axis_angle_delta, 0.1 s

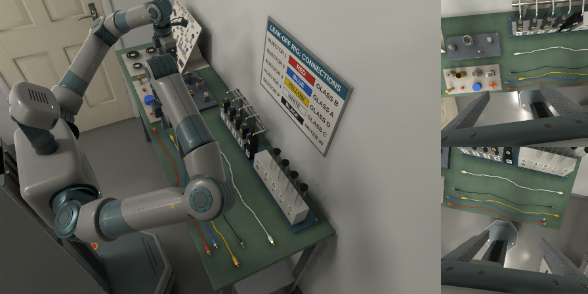R 415 -148 409, 0 0 -100, 0 -100 0, 128. L 557 265 361, 0 0 -100, 0 -100 0, 128. Base. Camera 244 -793 1129, 30 58 -76, 88 -47 -1

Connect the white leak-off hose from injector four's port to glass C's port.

right position: 0.0 -0.2 0.0; rotation: 0.99 0.13 -0.04 0.2
left position: 0.0 -0.2 0.0; rotation: 1.00 -0.06 -0.08 0.2
base: 1.1 3.5 -2.2
